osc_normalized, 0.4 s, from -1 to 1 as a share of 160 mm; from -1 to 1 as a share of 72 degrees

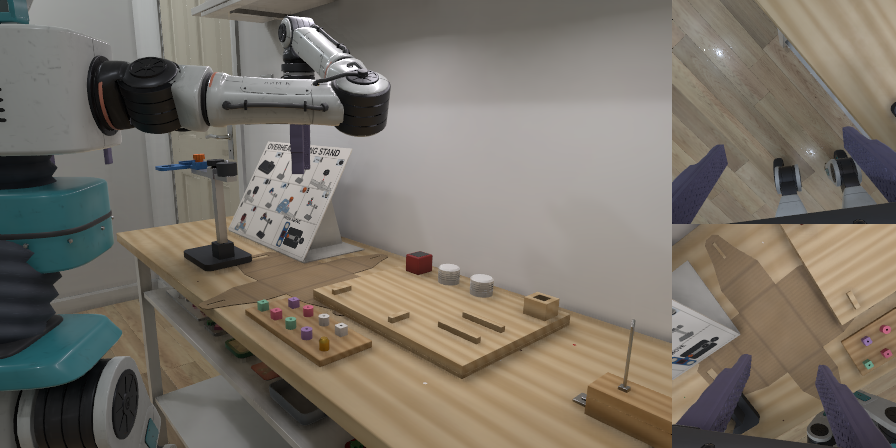R 285 -455 247, 0 0 -100, -99 15 0, 72. L 508 92 247, 0 0 -100, 0 -100 0, 128. Base. Camera -729 -469 359, 97 -5 -23, -6 -100 -1

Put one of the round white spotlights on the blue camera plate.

[-0.241, -0.406, -0.176, 0.002, -0.001, -0.180, -0.12, 0.000, 0.000, 0.000, 0.000, 0.000, 0.000, -1.00, 0.000, 0.000, 0.000]
